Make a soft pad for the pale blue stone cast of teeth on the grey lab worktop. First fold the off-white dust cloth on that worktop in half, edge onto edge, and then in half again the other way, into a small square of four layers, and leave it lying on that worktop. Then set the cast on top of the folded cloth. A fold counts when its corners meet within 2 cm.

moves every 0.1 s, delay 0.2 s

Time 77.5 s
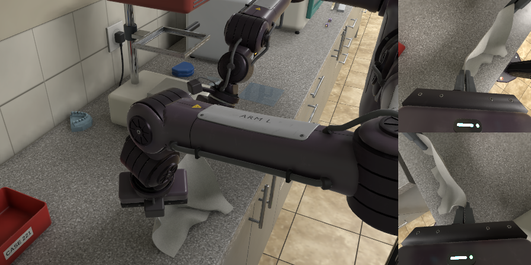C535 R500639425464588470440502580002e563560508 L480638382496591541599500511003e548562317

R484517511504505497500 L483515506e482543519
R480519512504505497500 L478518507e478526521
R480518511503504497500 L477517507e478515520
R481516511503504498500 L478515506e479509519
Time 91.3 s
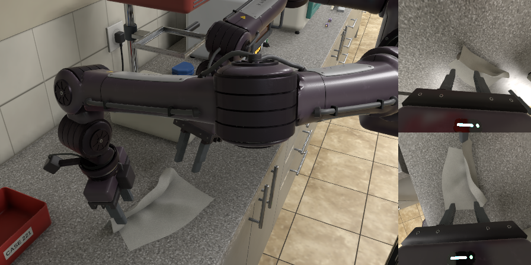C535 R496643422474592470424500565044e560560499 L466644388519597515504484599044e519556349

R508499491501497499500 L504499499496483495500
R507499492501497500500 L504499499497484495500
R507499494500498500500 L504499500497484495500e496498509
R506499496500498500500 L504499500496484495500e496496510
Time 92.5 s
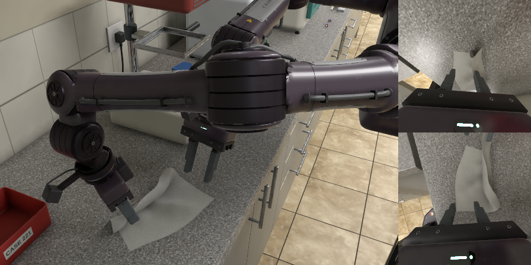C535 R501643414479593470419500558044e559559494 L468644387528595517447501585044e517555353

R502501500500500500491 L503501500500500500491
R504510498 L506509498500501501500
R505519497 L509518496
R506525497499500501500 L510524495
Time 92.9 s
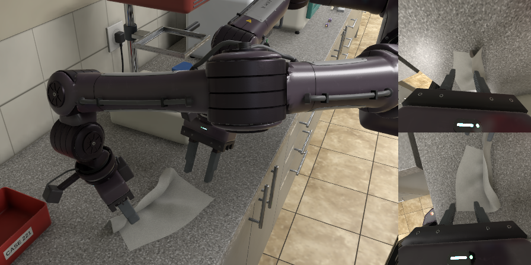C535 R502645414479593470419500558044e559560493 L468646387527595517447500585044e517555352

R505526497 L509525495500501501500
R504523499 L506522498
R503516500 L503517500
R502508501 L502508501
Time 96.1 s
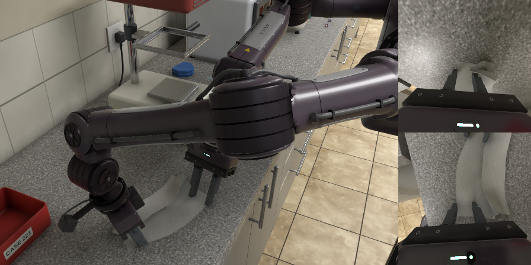C535 R503660412478593469419500558035e559569491 L471660385525595518447498585035e518562349

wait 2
L502503500500500500500
hold
L502503500500500500500
hold
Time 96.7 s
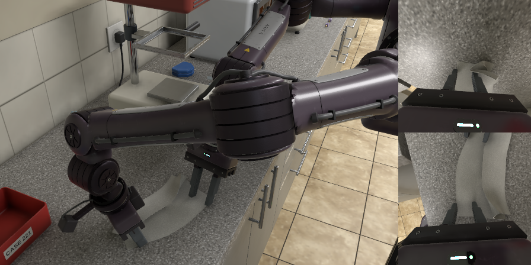C535 R503660412478593469419500558035e559569491 L471660385524595519447497585035e518562348

hold
hold
L502503500500500500500
hold
L502503500500499500500
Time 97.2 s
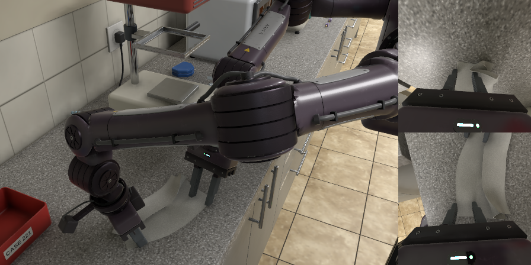C535 R503660412478593469419500558035e559569491 L471660385524595519447496585035e519562347

hold
hold
hold
hold
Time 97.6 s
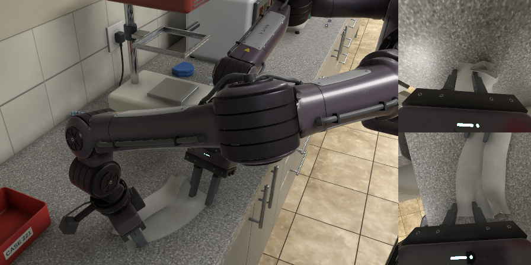C535 R503660412478592469419500558035e559569491 L471660385523595520446495584035e519562347

hold
hold
R501504501500500499500
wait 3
R501504501499499499500
hold
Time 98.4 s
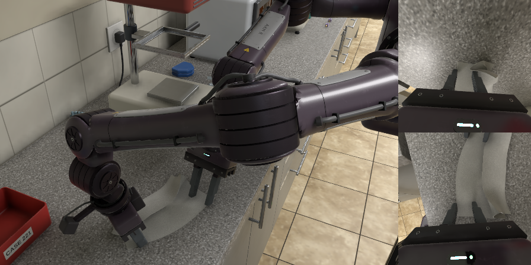C535 R503660412478593469419500558035e559569491 L471660385523595520446495584035e519562347

hold
R501504501500500499500
hold
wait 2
R501504501499500499500
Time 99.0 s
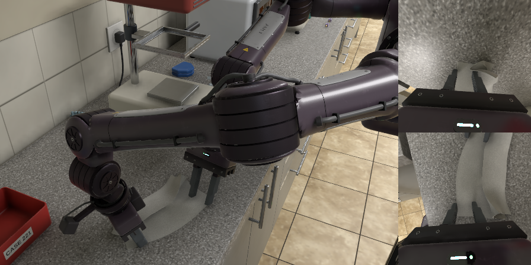C535 R503660412479593468418501557035e559569491 L471660385523595520446495584035e519562347

hold
R501504501500500499500
hold
hold
R500500502501500500497 L502496500498502498497
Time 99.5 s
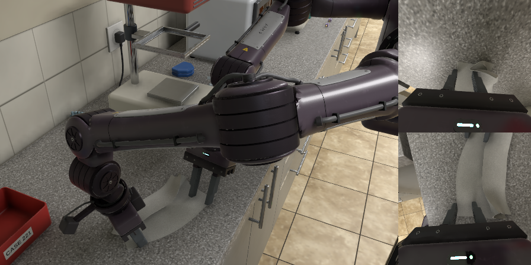C535 R503660412480593468418502557035e559569491 L471660385523595520446495584035e519562347

R499497502501501500500 L504490501496502497500
R498496502501501501500 L507491507497501498500
R500496503 L511497510
R502500502 L509504507
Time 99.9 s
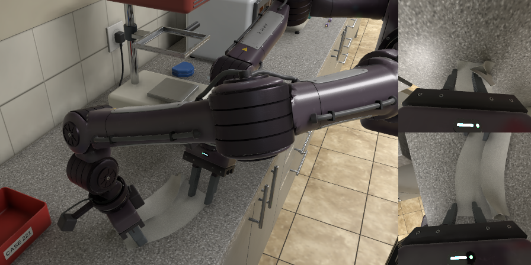C535 R502660413480593469419502558034e559568491 L471658386526595517448499585035e518561349

R501504502 L504507504
L501506502
hold
hold
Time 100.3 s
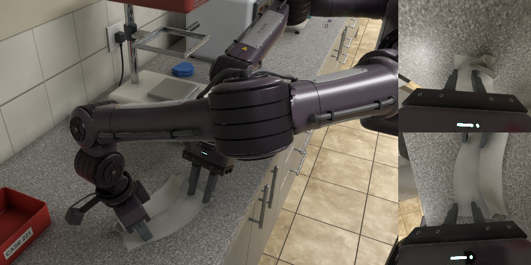C535 R502660413479593470418500558032e559568491 L474660388527595516448500585032e518562349

hold
hold
hold
L501501499499500500500
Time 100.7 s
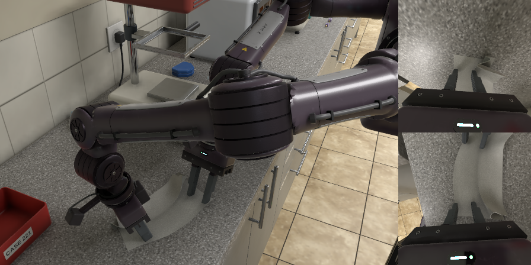C535 R502660414479593469418500558032e559568491 L474660388527595517448499586032e518562349

hold
L502501500
R501502501 L502502500
hold
R502503501
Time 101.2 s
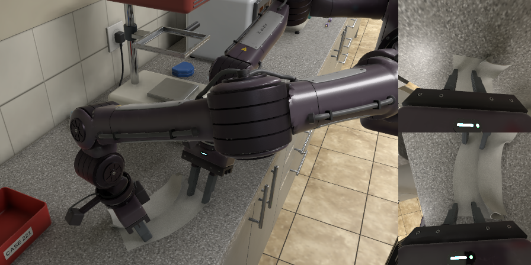C535 R502660414479593469418500558032e559568491 L474660388526595516448500586032e518562349

L502503500
hold
L502503499
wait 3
L502503499500500500500
hold
hold
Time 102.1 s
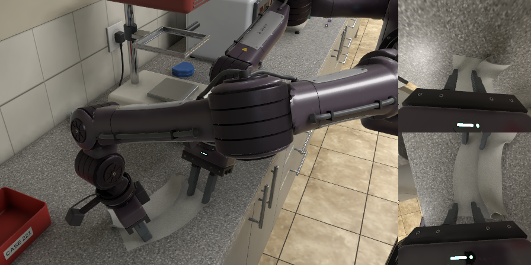C535 R502660414478593469418500558032e559569491 L474660388526595517448499586032e518562349

hold
hold
L502503500500500500500
hold
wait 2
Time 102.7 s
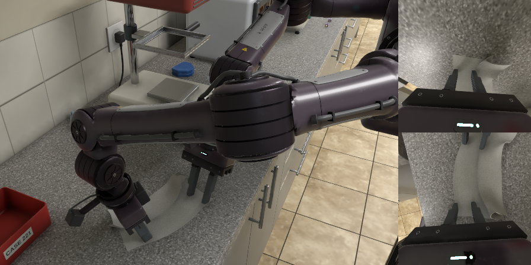C535 R502660414478593469418500558032e559569491 L474660388526595518448498585032e518562348

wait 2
R501503500500501499491 L502503499500500500491
hold
R502503501500500500500
hold
L502503499499500500491
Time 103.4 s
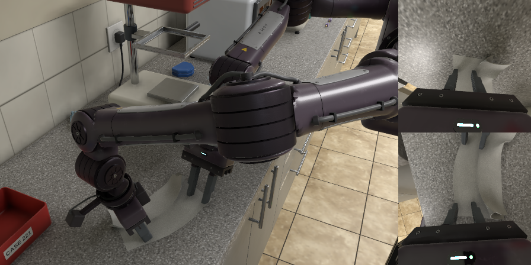C535 R502660413479593470419500559032e559569491 L474660388525595518448497585030e518562348

R502503500500500499491
L503503499499499499493
R502503500500500500493
L503503498499500500497
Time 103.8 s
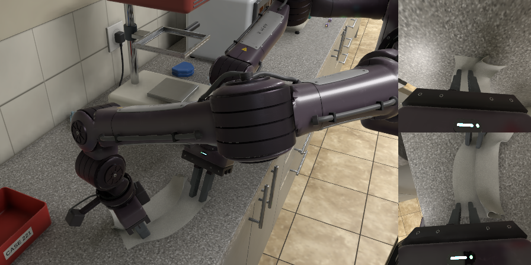C535 R502660414479593469419501558015e559569491 L473660389525595518448497585009e518562348

R503503500500500499497
hold
hold
hold
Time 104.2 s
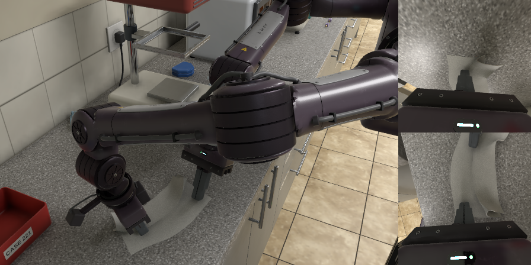C535 R502660414479593469419501559000e559569491 L473660389525595518448497585000e519562348

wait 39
R501491501500501500524 L502496498499499499524
R497481504500502500500 L502490499499497499500
R487482511500507500500 L501489502499494499500
R481491516500511500500 L500492504498492499500
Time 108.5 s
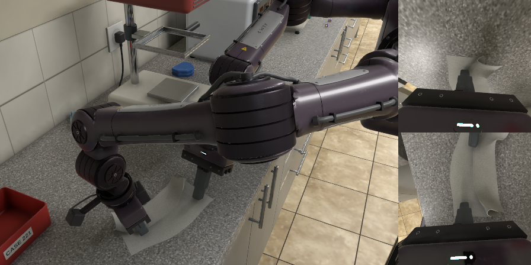C535 R501658414478593470420501559000e559567492 L473659388525595518447498585000e519561347

R483501515500510501500 L500498504498493499500
R488508511500507501500 L501504502499496499500
R495513506501504500500 L502507500500498499500
R500514501 L502508500
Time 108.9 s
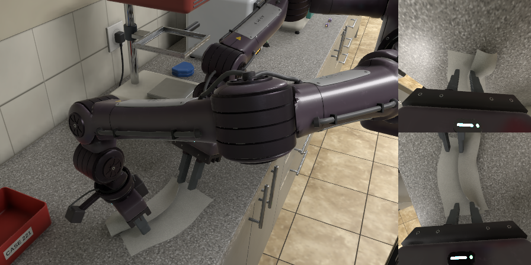C535 R494655420474593473428500570024e559567492 L473657390525595518439501579024e519562347

R501509500 L502506500
hold
R502501501
hold
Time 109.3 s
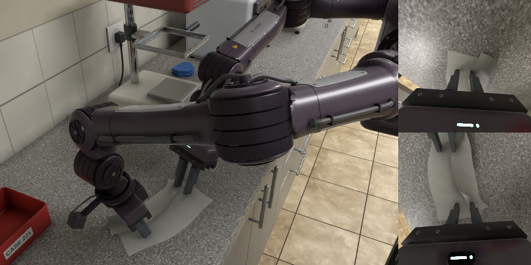C535 R492659420474593474430500571024e559569490 L473660390526595519438501578024e518563348

hold
hold
hold
hold
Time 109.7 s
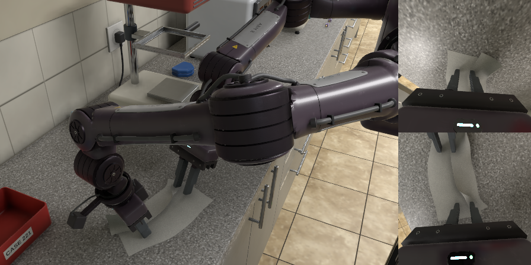C535 R492659420473593474430500571024e559569490 L473660390525595519438501578024e518563348

hold
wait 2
R502502501 L501501500
L501502500
R502503501
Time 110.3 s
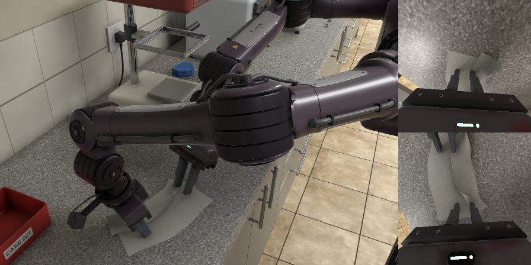C535 R492659420473593474430500571024e559569490 L473660390525595519438501578024e518563348

hold
L502503500
R502503501500500500514 L502503500499500500514
hold
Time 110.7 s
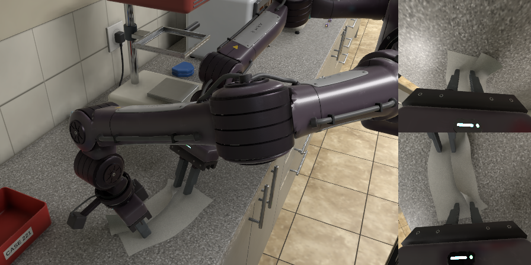C535 R492659420473593474430499571024e559569490 L473660390525595519438500578024e518563348

hold
R502504501 L501503500500500500500
hold
hold
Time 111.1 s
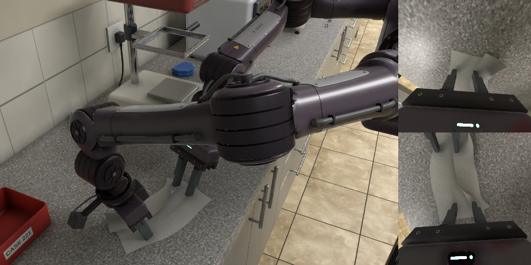C535 R493660420472593474430499571038e559569490 L473660390525595520438500578038e518563348

R501504502499500499514 L501503500499500500514
hold
R501504503500500499515 L502502500499500499515
hold
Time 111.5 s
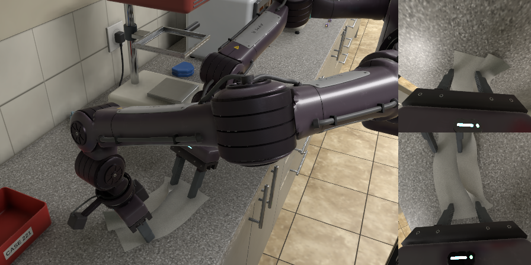C535 R493660420472592474430499571052e559570491 L473660390524595520438500578051e518563348

R501504502500500499515 L501503500499500500515
hold
R501503502500500499516 L502503500499500499516
hold
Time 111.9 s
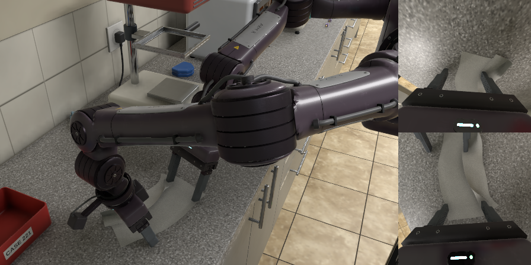C535 R493660420472593474430499571080e559569490 L473660390524595520438499578080e519563347

R501504502499500498517 L502502500499500499517
hold
L502503500
hold
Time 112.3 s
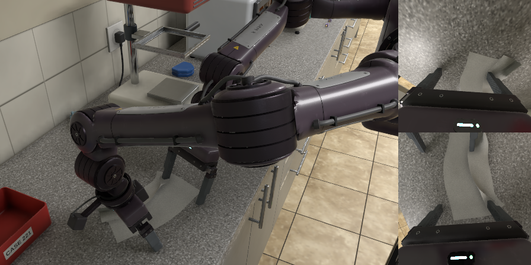C535 R492660420472593474430499571110e559569490 L473660390524595520438499578110e519563347

L502503500
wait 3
R502499502499500499491 L502491500498495499491
R502494502 L502480500499490499500
R502490501 L503476503500486499500
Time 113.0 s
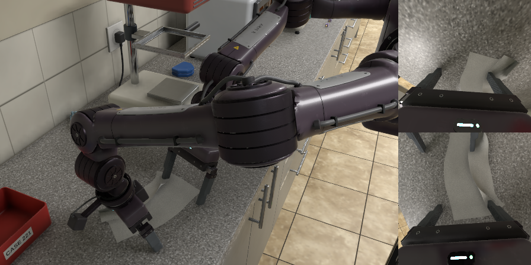C535 R492660420472593475430498571110e559569491 L473659389524595521435500576110e519563346

R503487500 L505480504500483499500
R504487501 L506486505500482500500
R504488502499498500491 L506492506501482500495
R505491503499496501500 L505496508501482500500
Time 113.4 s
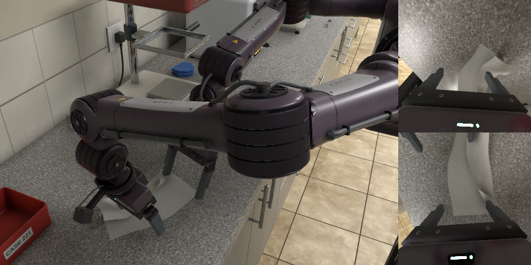C535 R493655421473593474430500571101e559567492 L474651391519595526419500558101e524562339

R506492504498496501491 L505498508501482500500
R507492504498495501500 L505499508501482500500
R507492504498495501491 L506500508501482500500
R507494503498495501500 L506500508501482500500
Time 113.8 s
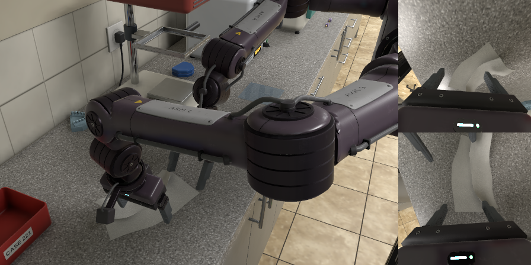C535 R495652422474592470425501566084e559565497 L475650394511594532406500534096e529563333

R507496504497494502495 L506499507501482500500
R507498505497494502500 L505499507501482500500
R507498505498494501500 L505499508501482500500
R508498505498494501500 L506500508501482499500
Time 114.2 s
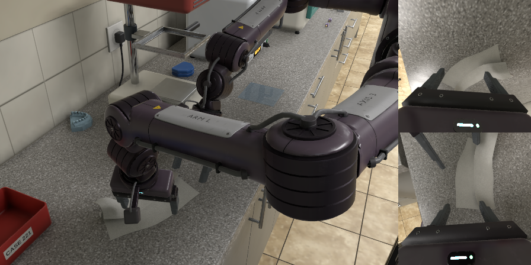C535 R497650423475590464420501560070e561564503 L477650397502594535400500506096e533565329

R507498504498495501500 L505500508501482499500
R507498504498495501500 L505500507500483500500
R507498504497494501500 L506500507500483500500
R507498504497494502500 L506500507501482500500
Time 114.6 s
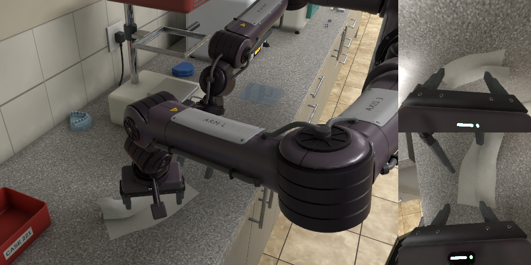C535 R500649425477588460415502553070e562564508 L479650401493594535402501479096e536566326

R507499505498495502500 L505500508501482500500
R507498504498496501500 L505502507501482500500
R506498503498496501500 L504505507501482500500
R505499502499496501500 L504510505501483500500e495500503
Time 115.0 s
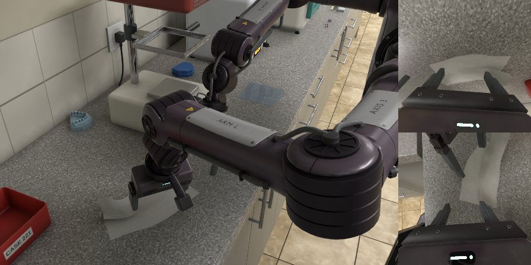C535 R502649427478586455411501546070e564564513 L481651404484593533412501453096e537566325

R504499502499497500500 L503515504500484500500e494501505
R503499502499498500500 L502516502500487500500e493502506
R503499502499498501500 L502515500500491500500
R503499502 L501508500501495501500
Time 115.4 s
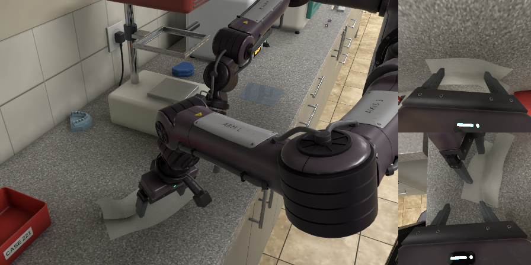C535 R503648427480585452409502541070e565564515 L482657405477593528425502433096e535567326

hold
L502499500500500500500
hold
hold
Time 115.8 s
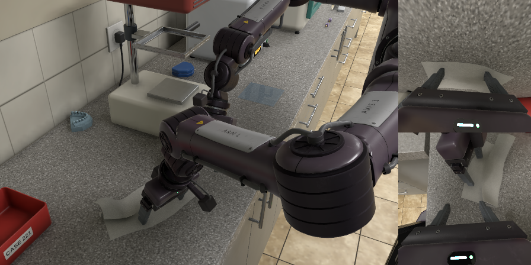C535 R504648428480585451408501540070e565564515 L481660405475593528429502430096e535567326

L501500501499500501500
L501500500498500501500
L502499500
hold
hold
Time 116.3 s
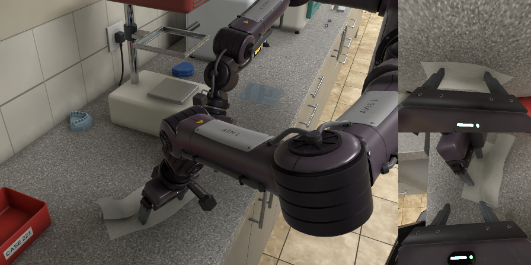C535 R503648428480585452409501540070e565564515 L481660405475593526429500430096e535567327

hold
hold
hold
L501500500
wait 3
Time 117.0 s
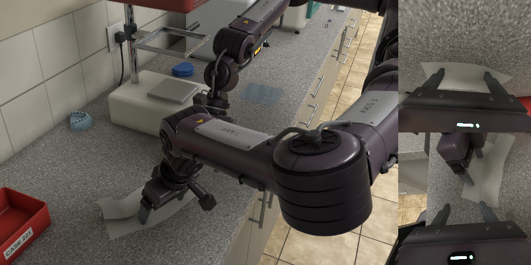C535 R504648428480585452409501540070e565564515 L481660405474593526428500430096e535567327

L501500501
L501502501
L501504500
L502506500
L502506500500500500500
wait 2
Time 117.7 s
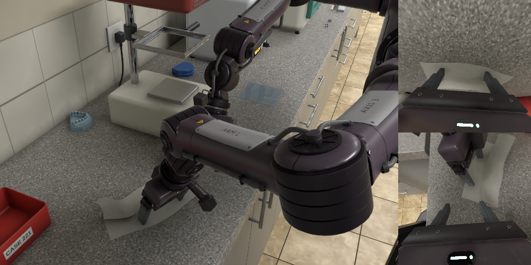C535 R504648428480585452409501540070e565564515 L481660405474593527428500430096e535568327

hold
L502506500499503500500
L503505500499507500500
R501499500 L504505500499511499500
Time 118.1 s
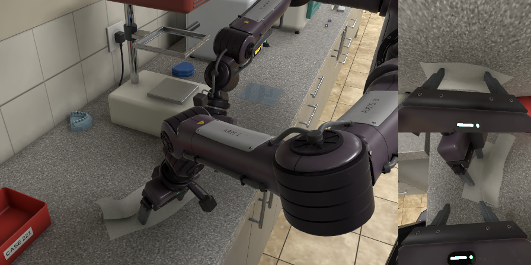C535 R504648428480585452409501540070e565564515 L481660405474593527427500431096e535568327

L505505500499515499500
L505505500499517500500
L505505500500518500500
L505505499499518500500
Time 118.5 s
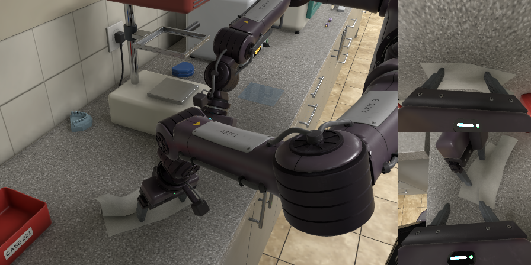C535 R504648428480585452409501540070e565564515 L482660406480593532415500447096e535568327

L506505499499518500500
L506505500499518500500
L506505500499518500500
L505505500499518500500
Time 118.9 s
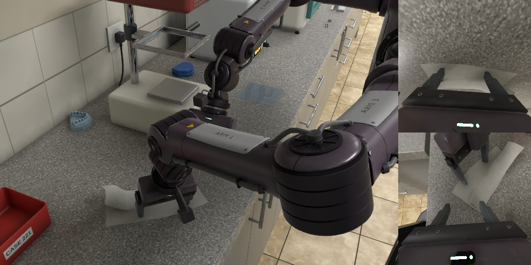C535 R504648428480585452409501540070e565564515 L483660406489592536404500471096e535568327

L505505500499518500500
L505505500499518500500
L505505500499518500500
L505506499499517500500
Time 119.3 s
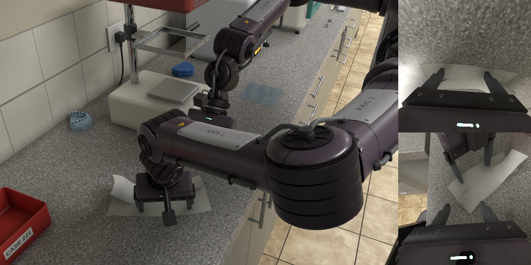C535 R504648428480585452409501540070e565564515 L484660407499592538400500497096e532567329

L505505500499517500500
L506505499499518500500
L505505500499518500500
L505505500499515500500
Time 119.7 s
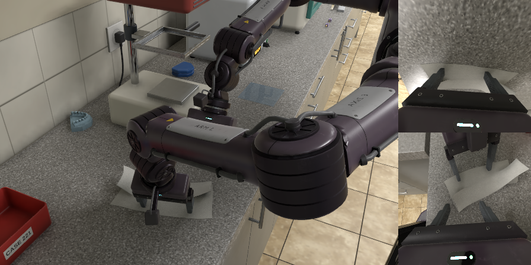C535 R504648428480585452409501540070e565564515 L485660407508592537403500523096e529567333

L505505500499512500500
L504505499499508500500
hold
hold
